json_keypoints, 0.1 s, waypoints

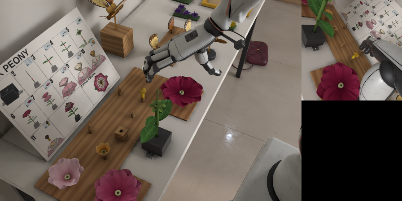R 508 -211 836, 2 1 -100, 72 69 2, 136, tips 21 -52 149, 30 184 147, 5 184 149, -18 185 143, -44 177 119. Camera 161 460 1540, 40 -55 -73, -82 -58 0
{"arm": {"points": [505.7, -212.8, 956.2, 451.0, -264.9, 834.5, 564.2, -157.2, 837.9], "thumb": [21.2, -52.0, 149.4], "index": [30.2, 183.9, 147.2], "middle": [5.5, 184.1, 148.8], "ring": [-17.7, 185.4, 143.4], "little": [-44.3, 177.3, 118.8]}}

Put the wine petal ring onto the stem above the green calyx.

{"arm": {"points": [505.5, -211.8, 945.3, 450.4, -263.6, 823.7, 563.8, -156.1, 826.9], "thumb": [21.0, -44.4, 155.5], "index": [30.1, 176.9, 155.3], "middle": [5.5, 177.7, 156.6], "ring": [-17.8, 177.9, 151.5], "little": [-41.5, 171.7, 125.4]}}
